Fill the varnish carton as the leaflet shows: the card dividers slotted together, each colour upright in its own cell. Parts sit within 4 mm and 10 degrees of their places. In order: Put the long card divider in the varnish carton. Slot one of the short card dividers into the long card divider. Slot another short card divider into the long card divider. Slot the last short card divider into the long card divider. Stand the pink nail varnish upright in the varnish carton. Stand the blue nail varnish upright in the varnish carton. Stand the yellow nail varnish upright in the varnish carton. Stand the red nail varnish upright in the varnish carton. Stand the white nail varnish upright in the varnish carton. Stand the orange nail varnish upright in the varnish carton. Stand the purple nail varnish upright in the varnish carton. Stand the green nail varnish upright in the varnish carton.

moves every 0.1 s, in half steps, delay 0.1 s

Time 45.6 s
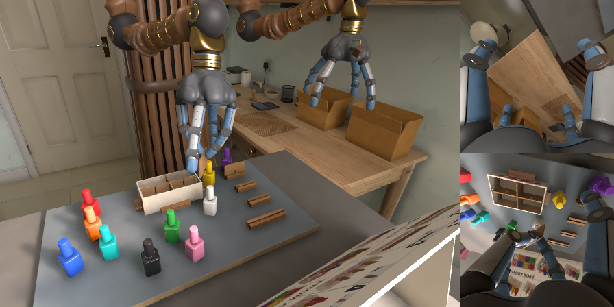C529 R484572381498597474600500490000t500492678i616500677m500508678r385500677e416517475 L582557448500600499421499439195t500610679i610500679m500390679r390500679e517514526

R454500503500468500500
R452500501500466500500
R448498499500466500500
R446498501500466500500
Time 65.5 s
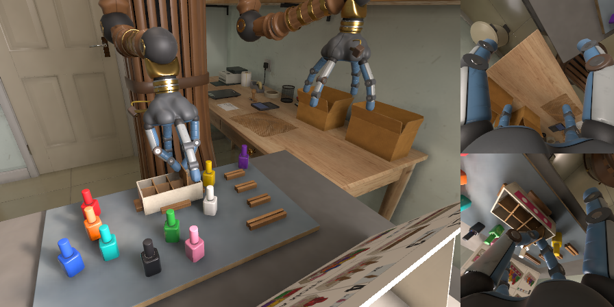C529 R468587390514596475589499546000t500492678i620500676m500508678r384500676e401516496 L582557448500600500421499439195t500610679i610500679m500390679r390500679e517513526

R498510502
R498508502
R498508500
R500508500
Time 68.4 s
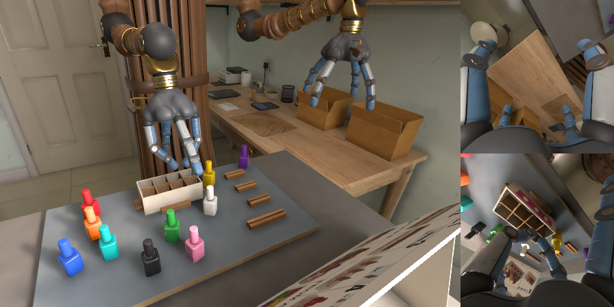C529 R468583390514596477589498545009t500485678i644500660m500514678r358500661e402516494 L582557448500600500421499439195t500610679i610500679m500390679r390500679e517513526

R510464465515508509500i501500499r498500498
R510472463512508507500i505500496
R508478470508506504500i505500496
R503488486i503500497
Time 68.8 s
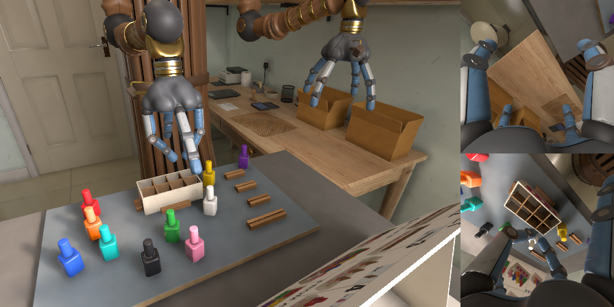C529 R469575384507599485592500539010t500485678i643500660m500515678r355500658e409517482 L582557448500600500421499439195t500610679i610500679m500390679r390500679e517513526

R500494496
hold
Ri503500497
R500498502
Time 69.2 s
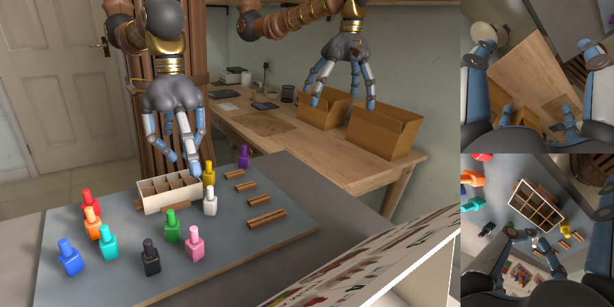C529 R470574381506599487592500538010t500485678i643500660m500515678r354500657e411517479 L582557448500600499421499439195t500610679i610500679m500390679r390500679e517513526

Rt500490504i500500499m500510504r503500503
Rt500462510i490500508m500538510r513500511
Rt500440508i477500514m500569507r526500517
Rt500429500i477500513m500572500r532500518
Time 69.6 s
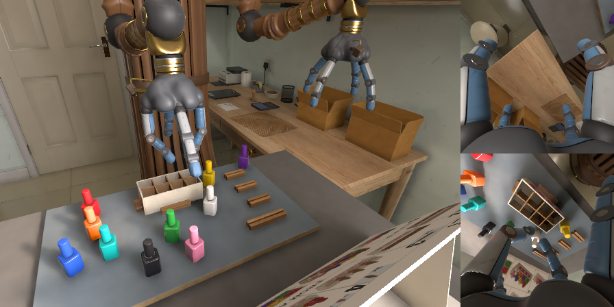C529 R470574381506599487592500538033t500473683i639500664m500526683r357500660e411517479 L582557448500600500421499439195t500610679i610500679m500390679r390500679e517513526

Rt500445493i479500510m500562491r525500512
Rt500462491i487500505
Rt500480494
hold
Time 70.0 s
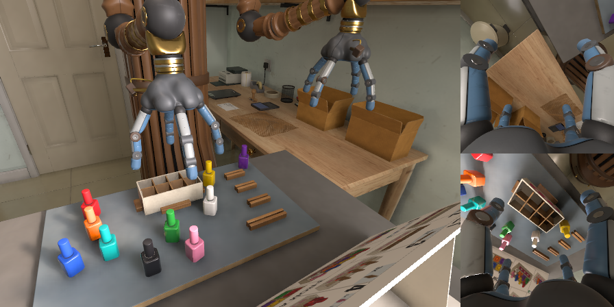C529 R470574382506599487592500538185t500398682i614500678m500603681r389500678e411517479 L582557448500600499421499439195t500610679i610500679m500390679r390500679e517513526

hold
R500498498t500505500i498500500m500499500r503500500
R502498494t500515500i492500500m500493500r508500500
R503500488502502502500t500513500i488500500m500488500r513500500
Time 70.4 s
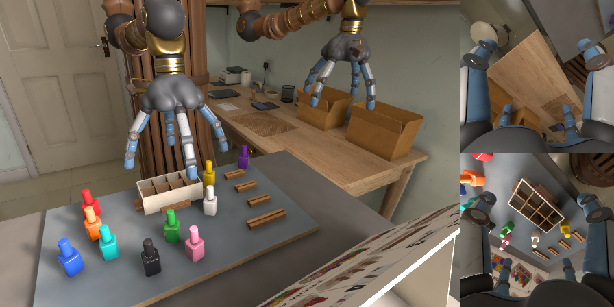C529 R470574381506599487592500538195t500389679i610500679m500609679r391500679e411517479 L582557448500600500421499439195t500610679i610500679m500390679r390500679e517513526

R505500480502504502500t500509500i488500500m500489500r512500500
R508500472502504500500t500505500i489500500m500489500r512500500
R508500468502504500500t500505500i489500500m500489500r512500500
R508500468502506500500t500505500i489500500m500489500r512500500
